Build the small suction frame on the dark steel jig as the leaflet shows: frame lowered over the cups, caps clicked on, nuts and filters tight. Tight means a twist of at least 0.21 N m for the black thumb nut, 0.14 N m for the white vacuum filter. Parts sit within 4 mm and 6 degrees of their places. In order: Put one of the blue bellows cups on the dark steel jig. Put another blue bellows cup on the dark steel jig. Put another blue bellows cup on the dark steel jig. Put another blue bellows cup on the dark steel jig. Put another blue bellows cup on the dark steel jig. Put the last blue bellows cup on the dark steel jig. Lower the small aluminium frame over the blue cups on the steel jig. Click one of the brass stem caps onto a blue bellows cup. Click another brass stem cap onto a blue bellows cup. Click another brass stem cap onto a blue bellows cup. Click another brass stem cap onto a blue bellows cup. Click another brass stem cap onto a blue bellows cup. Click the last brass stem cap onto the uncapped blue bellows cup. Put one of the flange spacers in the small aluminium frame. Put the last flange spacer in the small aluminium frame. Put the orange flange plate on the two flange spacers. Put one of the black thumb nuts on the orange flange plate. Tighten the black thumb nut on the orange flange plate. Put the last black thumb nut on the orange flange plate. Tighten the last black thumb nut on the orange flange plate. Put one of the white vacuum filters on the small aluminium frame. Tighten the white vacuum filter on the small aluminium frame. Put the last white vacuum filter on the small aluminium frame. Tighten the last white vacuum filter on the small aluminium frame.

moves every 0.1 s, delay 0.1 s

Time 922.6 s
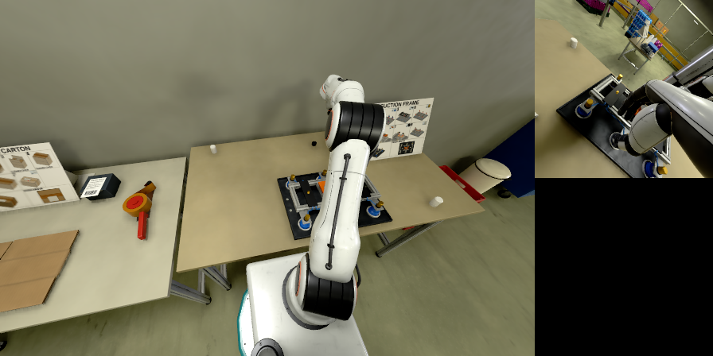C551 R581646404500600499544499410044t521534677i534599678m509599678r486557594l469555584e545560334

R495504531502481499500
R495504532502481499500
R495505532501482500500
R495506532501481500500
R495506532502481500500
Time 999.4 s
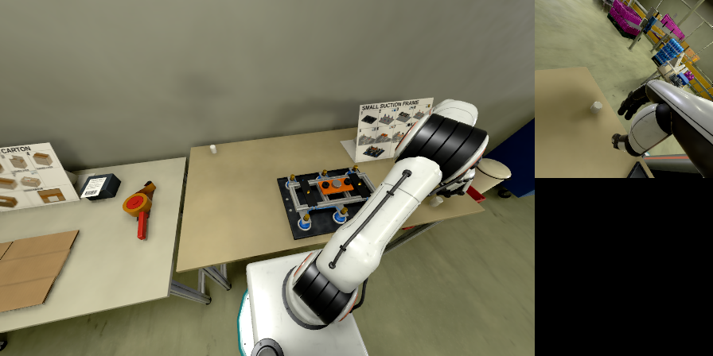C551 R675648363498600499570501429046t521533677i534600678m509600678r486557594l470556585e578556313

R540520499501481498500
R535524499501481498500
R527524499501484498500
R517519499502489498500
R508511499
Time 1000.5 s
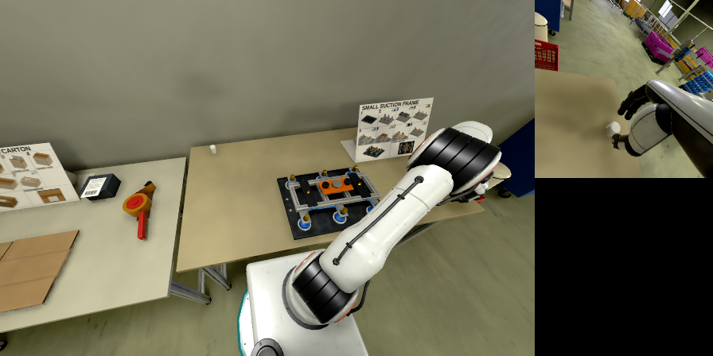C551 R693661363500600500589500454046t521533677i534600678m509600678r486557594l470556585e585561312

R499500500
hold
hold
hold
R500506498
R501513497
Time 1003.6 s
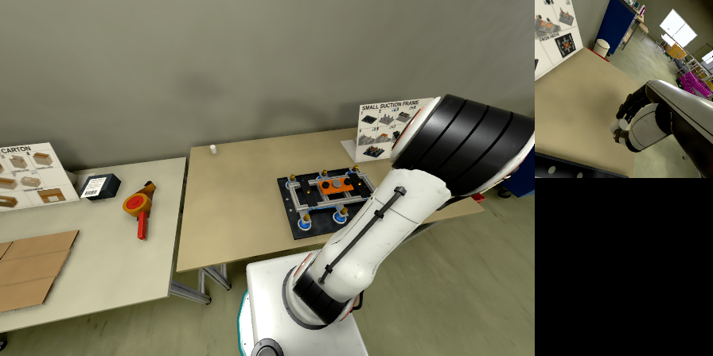C551 R649653368501600500600499509023t522543676i534587678m508588678r486558582l469558574e557538295

R449487505500483502500
R449485504500483502500
R449485505500483502500r499502499
R448487505500483502500
R450490506500483502500
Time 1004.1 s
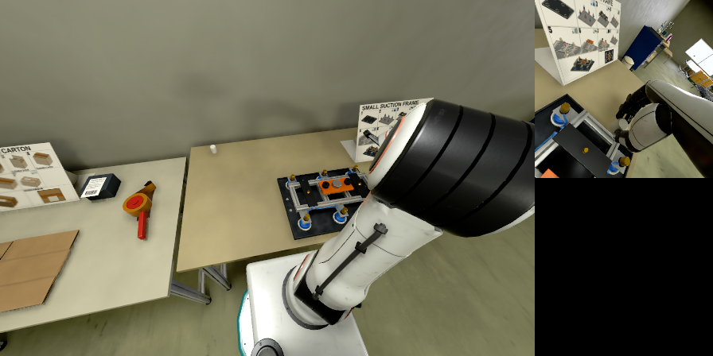C551 R618646371501600500590499543022t522544676i534587678m508588678r486560579l469559572e539531277

R454492507500484502500
R467499506500487502500
R482505503500491502500
R493506502500495502500
hold
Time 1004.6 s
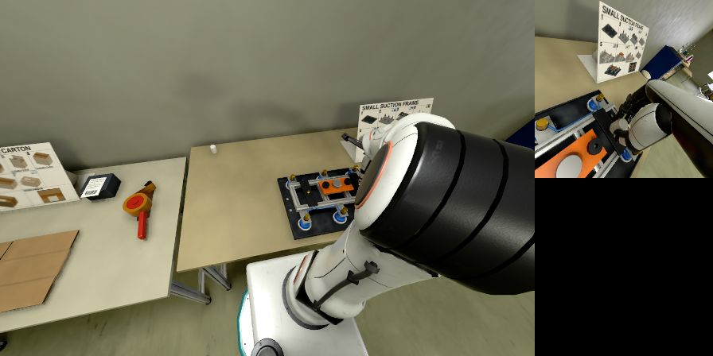C551 R603645373501600500579499561022t522544676i534587678m508588678r485561579l469559572e535531271

hold
R500499500501500501500
hold
hold
R500499500t500516495m500492497
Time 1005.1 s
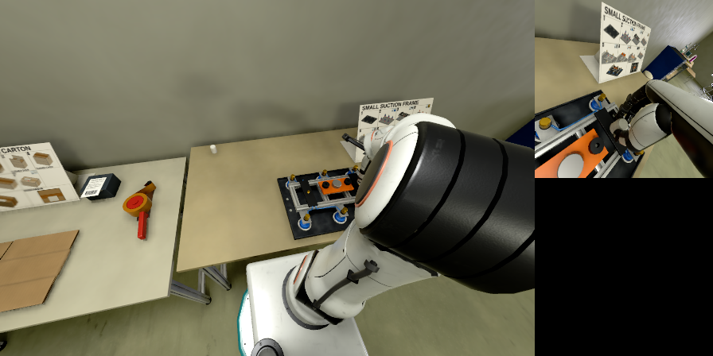C551 R603646373500600501579500561022t522544676i534587678m508588678r485561579l469559572e535531271

R501500501t500515495i498493497
R500506501t500514496i498494498m500493497
R499512501500502500500
R499509500500511500500t500513497
R500503499500520500500i499494498m500494498
R500500499499529500500
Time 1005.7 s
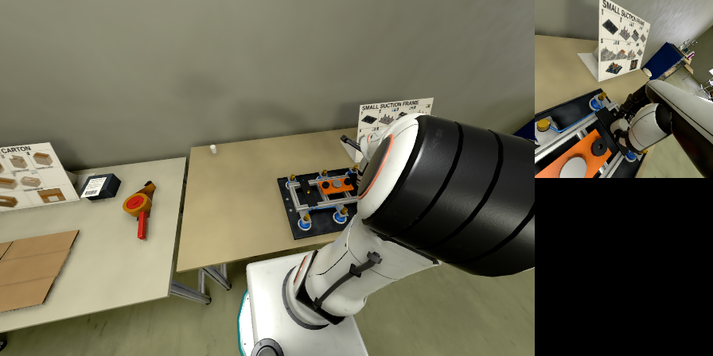C551 R603649374499600501585500552023t521543676i533587678m509588677r485561579l469559572e536531274

R500500500499539500500
R500500500499544500500t500512497
R500500500499547500500
R500500500499549500500
R499500500499549500500
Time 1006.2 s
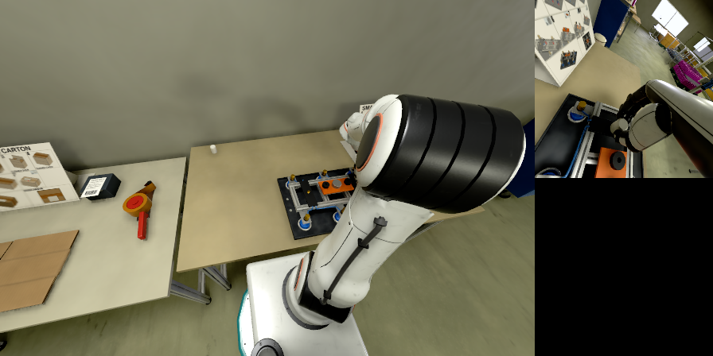C551 R604649374500600502599500485023t521543676i534587678m509588678r485561579l469559572e540533288

R500500499499550501500
R500500499499550501500
R500500499499550502500
R500500499499550502500
R500500499500550502500
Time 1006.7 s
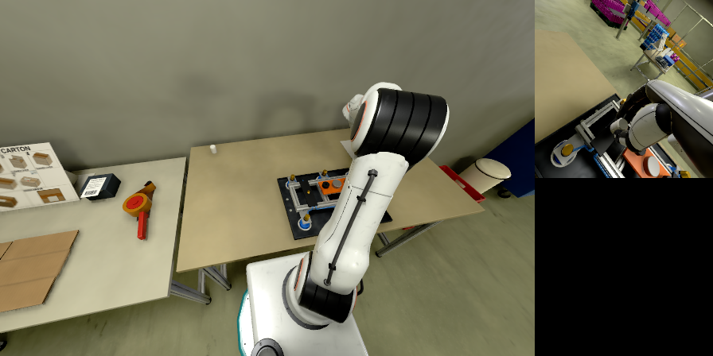C551 R604649374501600501546500411023t521543676i534587678m509588678r485561579l469559572e550543311

R500500499500549501500
R500500499500549501500
R500500499501550501500
R500500499501549501500
R500499499502549501500
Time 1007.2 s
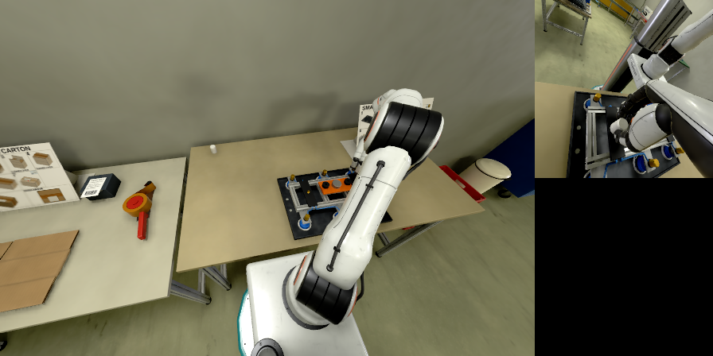C551 R604649374502600499446500416023t520543676i534587678m509588678r485561579l469559572e566554321

R500499499502542501500
R500499499502523501500
R500499500502506501500
hold
hold
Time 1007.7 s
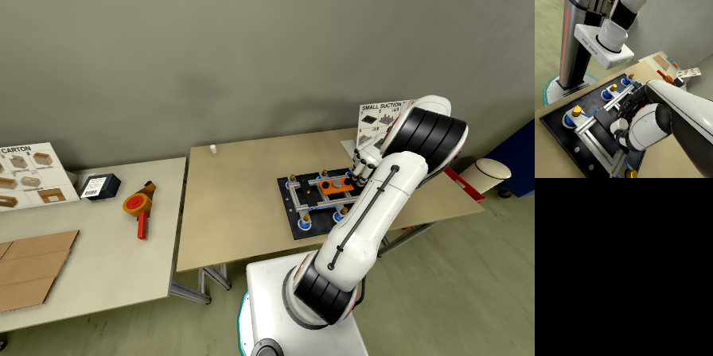C551 R604649374500600499413500451023t520543676i534587678m509588678r485561579l469559572e570554317

R499499500501501500500t501507498i499497499m500496498
R499499500501503500500t500501500i500499500m500499500
Rt500499500i500501500m500501500
R499499500500497500500t500499500i500501500m500501500
R499499500500479500500t500498500i500502500m500502500
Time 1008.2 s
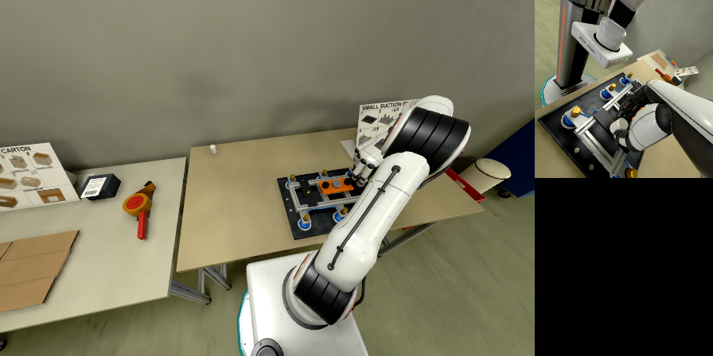C551 R604649374500600499412500453026t520542677i534589678m509590678r485561579l469559572e570553317

R499499500501460500500t500498500i500502500m500503500
R498498500500452499500t500494500i500506500m500506500r500499502l501498503
R498497500499449499500t500496500r500499505l500499505
R498497500499450499500t501498500r501496507l501496506
R499498499499450499500t501500500r500498508l501498507
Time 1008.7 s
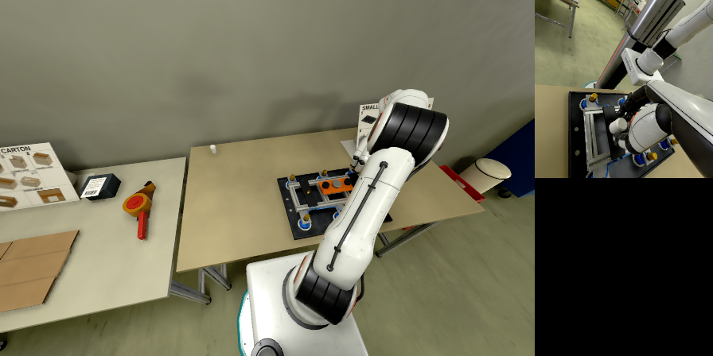C551 R603648374499600501471501404038t520537677i534595678m509596678r486559583l469558576e560551320

R499498498499450499500i500501500r500500506l500500504
R499498498499449499500r500500506l500501504
R499498498500450499500r500500503
R499498499500450499500r500500503l501500502
R500497499500450498500r500500501l501499501
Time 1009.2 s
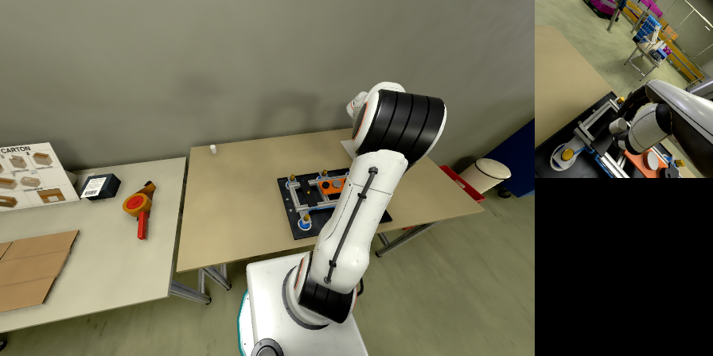C551 R603648374499600500554501416038t521537677i534596678m509596678r486557592l469556583e549542310

R500497498500450499500l501499501
R499497498501450499500
R499498498501453499500
R499498498501466499500
R499498499501479499500t500503500i500498500m500497500
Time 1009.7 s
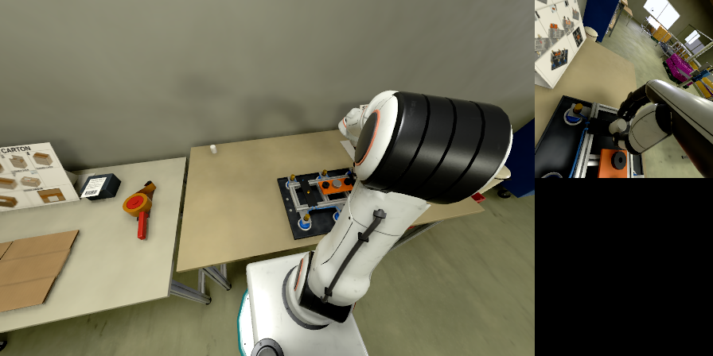C551 R603648373500600499600500494038t521537677i534596678m509596678r486557593l470555584e540532286

R500498500501489500500t500505500i500496500m500495500
R500499499501495500500i500496500m500495500
Rt500504500i500495500m500495500
Rt500504500i500495500m500495500
Rt500504500i500495500m500495500
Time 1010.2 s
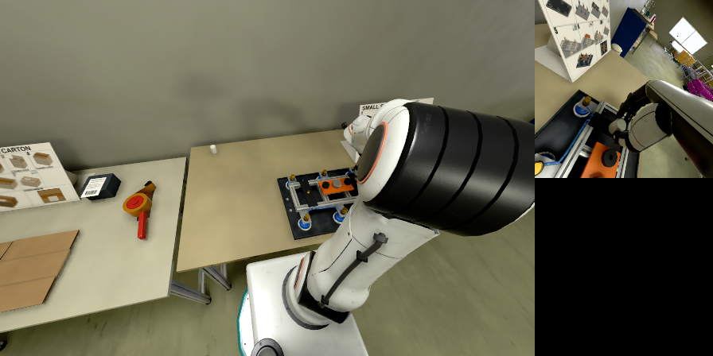C551 R603647373500600500599500515027t521542677i534591678m509590678r486557593l470555584e538531280

R499500500t500501499i500499499m500499499
Rt501506498i499498499m500497498r500500498l500500499
Rt501512496i499495498m500495497r500500496l501500496
R500500500500503500500t501513497i499494499m500493498r500500496l501501496
R500500500500520500500r500500496l501501496
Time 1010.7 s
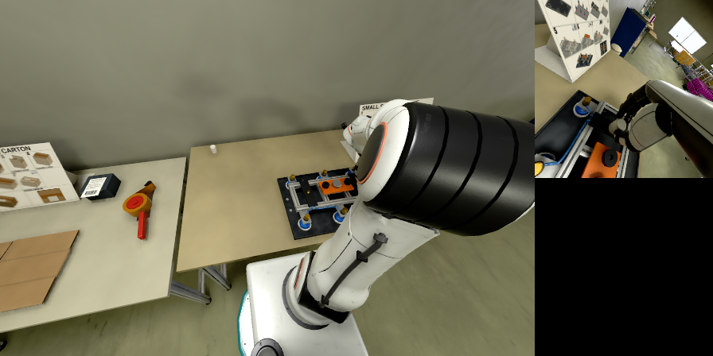C551 R603647373500600500599500513024t521544676i534589678m509589678r486557590l470556581e538531281

R500499501500539500500r500500496l501501496
R500500501500547500500i499494498m500494497r500500496
R501501501499550500500r500501496l500501497
R501500501499550501500t502512497r499501496l500501497
R501500501499550501500
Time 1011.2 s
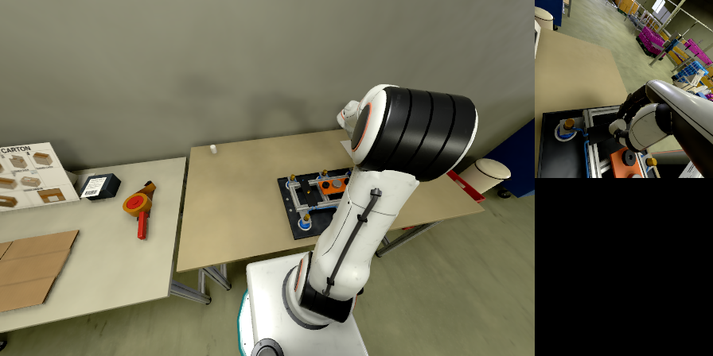C551 R603647374501600501581500442023t520544676i534589678m509588678r486558585l470557576e543536298

R501500501499550501500t503512497r499501497l500501497
R501500500500550501500
R501500500500550500500r500502498l500501498
R502500499500550501500
R502500499500550501500
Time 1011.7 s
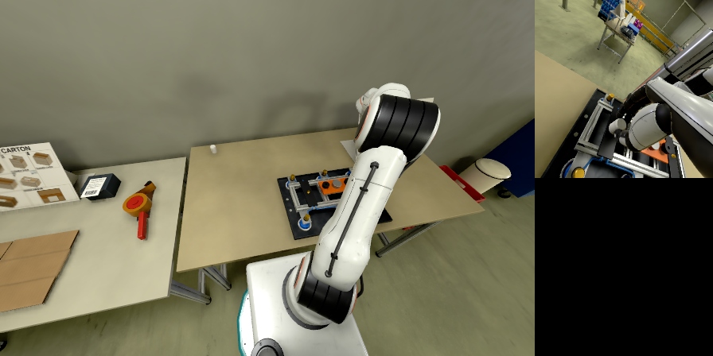C551 R603647374502600500500500400023t521544676i534589678m509589678r486559581l469559573e555548317

R502500499500550501500r500502499
R501500499501550501500
R501500499501548501500
R501500498501536501500
R501499498501522501500t502509498i499495499m499495499
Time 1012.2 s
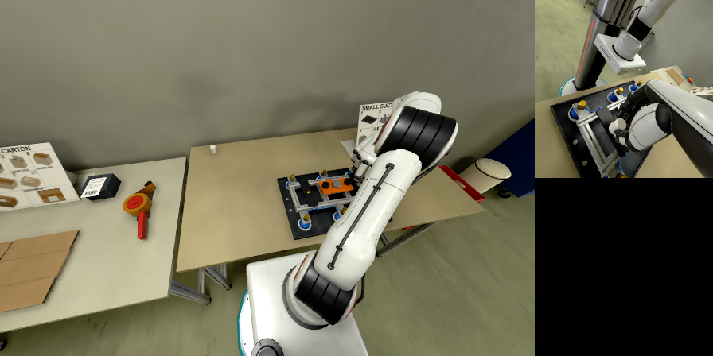C551 R604648374501600498420500439023t521545676i534589678m509589677r486561580l469559572e568554319

R500499498502512500500t501503499i500498499m500498499
R500499498502504500500t500499500i500501500m500501500
R500499499501483500500t500499500
R500499499500462500500t500499500i500502500m500502500
R499500500500452500500t500498500i500503500m500502500
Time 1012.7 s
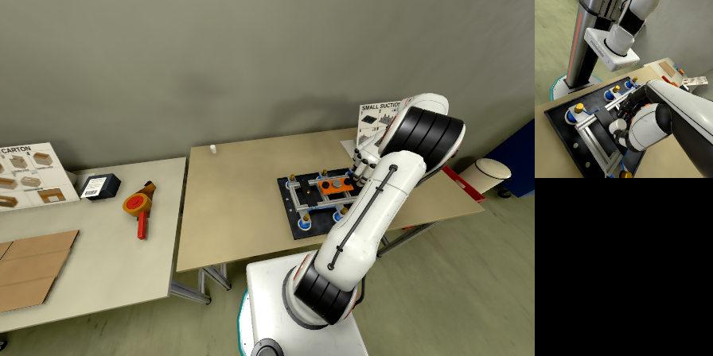C551 R604647374500600500429500430027t521543676i534591678m509591678r486561580l469559572e568554319

R498500500500449500500t500495500i500505500m500505500r500499501l500499501
R498499499499449499500t500495500m500505500r500497504l501498505
R498499499499449499500r500496506l500498505
R499499499499450499500m500501500r500498509l501498508
R499498499499450498500i499500500
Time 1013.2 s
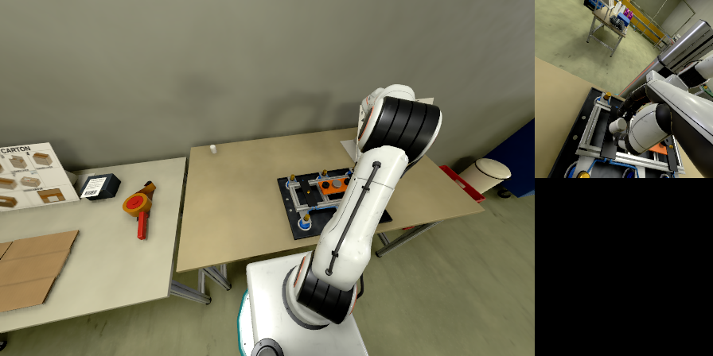C551 R603648374499600501507501400037t521538676i534596678m509596678r486557585l469557577e557549318

R499498499500449498500r500499504l500500504
R498498499500450499500r500500503l501500503
R498497499500450499500r500500503
R498497499500450499500l501500502
R499498498501449499500r500500502l500500501
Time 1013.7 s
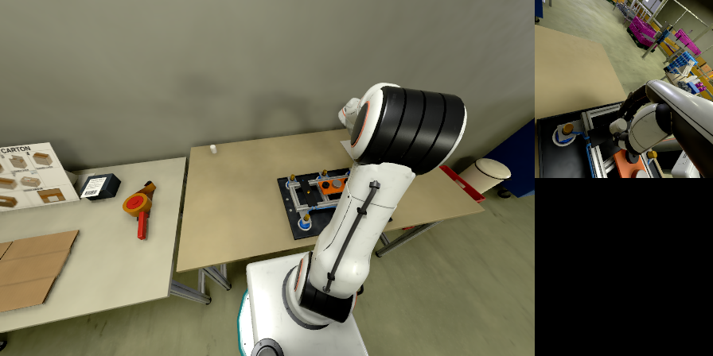C551 R603648374499600500586500448037t521537676i533596678m509596678r486557593l470556584e545537302

R499499498501452500500
R499498498501465499500
R499498499501479499500t500501500i500499500m500498500
R500498499501489499500t500504500i500496500m500495500
R500499499501495500500
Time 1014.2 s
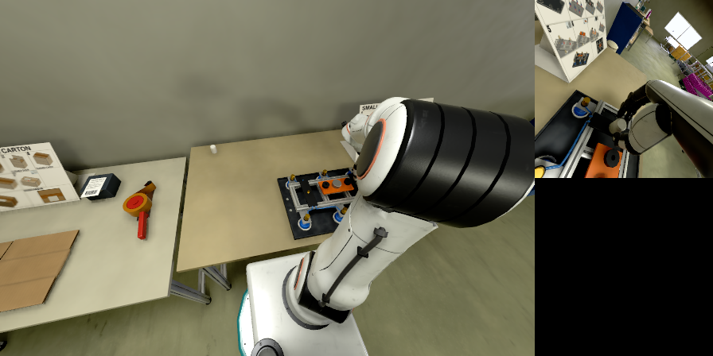C551 R603648373500600499599500512036t521538676i533595678m509595678r486557594l470556584e539532282

R500499500501498500500t500503500i500496500m500495500
Rt500503500i500496500m500495500
Rt500503500i500496500m500495500
Rt500503500i500496500m500501500
Rt500501500i500499500m500498499
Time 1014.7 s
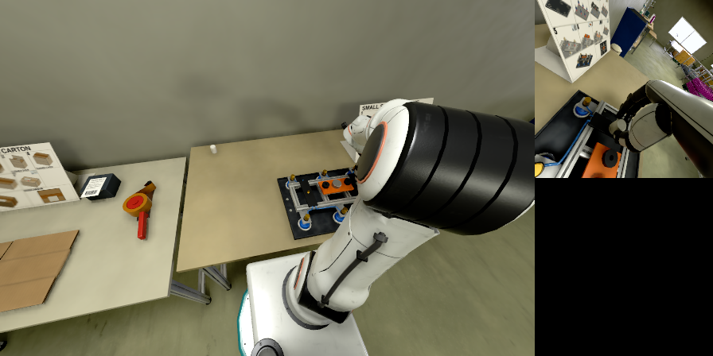C551 R603647373500600500599500515026t521542677i534589678m509590678r486557594l470556584e538531280

Rt501506498i500498499m500496498r500500497l501500498
R499500499500502500500t501508498i499496499m500494498r500500496l501501496
R499500500500518500500r500500496
R500500501500537500500i499495499m500494498r500500496l501501496
R500500501500546500500t500509498i499494498m499493498r500500496l501501497
R500501501499550500500t501511497r500500496l500501497
